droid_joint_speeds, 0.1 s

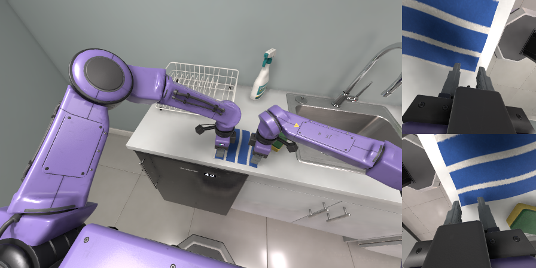R joints 92 38 81 101 60 98 130, 494 -121 46, 0 0 -100, 99 -12 0, 34. L joints 121 6 45 90 -34 -64 -10, 494 21 43, 0 0 -100, -100 -5 0, 34. Torso joints 755. Camera 125 18 596, 61 14 -78, 23 -97 0

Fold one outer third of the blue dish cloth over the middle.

[-0.03, -0.06, -0.03, -0.03, -0.02, -0.06, -0.06, 0.64, -0.07, 0.02, 0.02, -0.02, -0.08, 0.00, -0.20, 0.64, 0.000]
